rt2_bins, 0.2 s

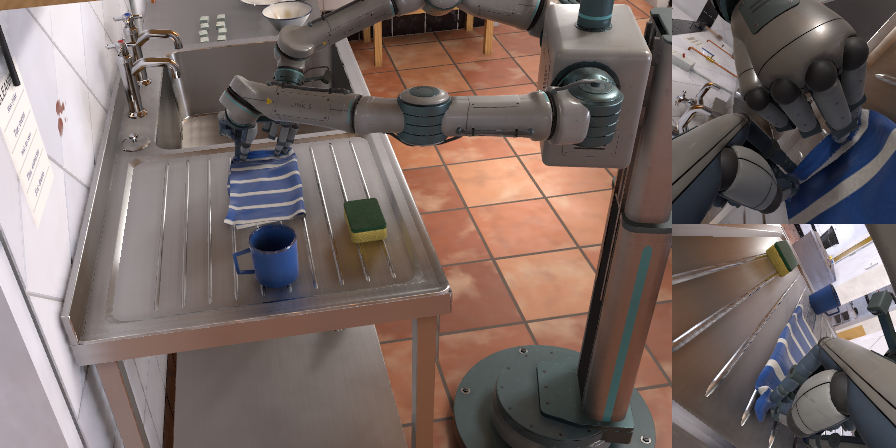R 669 69 914, 31 13 -94, -26 96 5, 0, tips 12 40 123, 22 49 119, 6 52 125, -8 28 64, -17 31 56. L 748 96 918, 21 -3 -98, -29 95 -9, 0, tips 15 -41 123, 23 -55 121, 5 -52 125, -8 -29 64, -17 -31 56. Camera 295 1423 1720, 16 -79 -59, -99 -15 -5

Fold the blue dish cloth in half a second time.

0 128 128 128 128 128 128 255 128 128 128 128 128 128 128 128 128 128 128 128 128 128 128 128 128 128 128 128 128 224 127 147 132 129 119 129 129 111 131 128 128 133 127 127 135
